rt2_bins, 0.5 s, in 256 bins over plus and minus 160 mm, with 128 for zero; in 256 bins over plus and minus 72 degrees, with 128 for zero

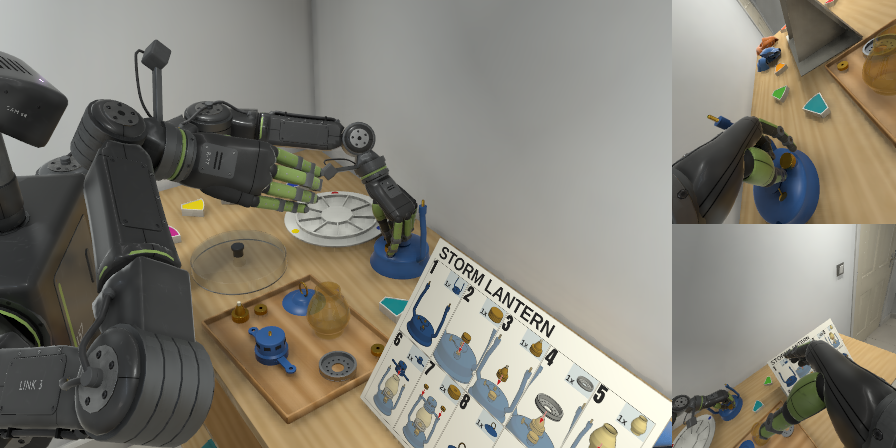R 379 -6 452, 34 73 -60, 91 -41 2, 96, tips 15 -12 123, 21 106 124, 4 106 125, -13 107 122, -28 104 102. L 588 384 68, 0 0 -100, -66 75 0, 5, tips -2 -33 124, 31 -62 126, 7 -44 73, -9 -40 65, -21 -40 59. Base. Camera 414 -817 870, 5 85 -53, 100 -7 -2

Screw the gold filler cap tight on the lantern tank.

0 128 128 128 128 128 128 0 128 128 128 128 128 128 128 128 128 128 128 128 128 128 128 128 128 128 128 128 128 222 143 129 127 115 126 127 128 128 128 128 128 128 128 128 128 128 128 128
